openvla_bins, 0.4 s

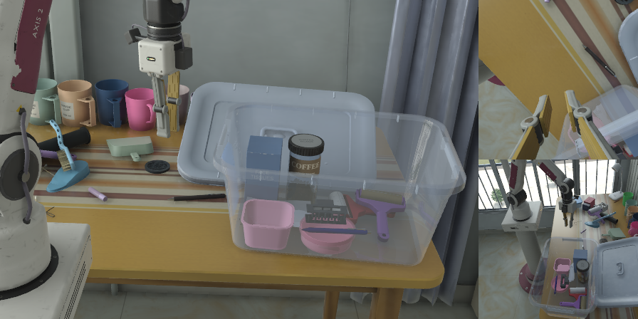R -141 -68 1319, -1 90 43, 43 -38 81, 22. Camera 779, 4 -89 -46

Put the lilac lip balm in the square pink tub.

68 144 177 129 147 140 39
